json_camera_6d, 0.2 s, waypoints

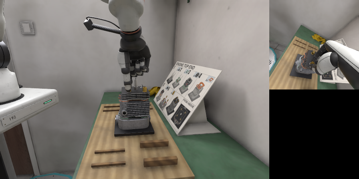R -22 -15 550, -1 96 27, 14 -27 95, 0, tips 21 51 176, 23 81 177, 9 64 90, -14 59 80, -31 59 73. Base. Camera 1144, -1 -96 -28
{"arm": {"position": [-0.022, -0.015, 0.550], "rotation": [-0.989, -0.044, 0.138, 0.145, -0.266, 0.953], "gripper": 0.000, "thumb": [0.021, 0.051, 0.176], "index": [0.023, 0.081, 0.177], "middle": [0.009, 0.064, 0.090], "ring": [-0.014, 0.059, 0.080], "little": [-0.031, 0.059, 0.073]}, "base": [0.000, 0.000, 0.000]}

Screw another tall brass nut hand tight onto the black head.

{"arm": {"position": [-0.023, -0.015, 0.549], "rotation": [-0.952, -0.075, 0.297, 0.306, -0.267, 0.914], "gripper": 0.000, "thumb": [0.024, 0.063, 0.172], "index": [0.025, 0.069, 0.173], "middle": [0.009, 0.064, 0.089], "ring": [-0.014, 0.061, 0.079], "little": [-0.031, 0.059, 0.072]}, "base": [0.000, 0.001, 0.000]}
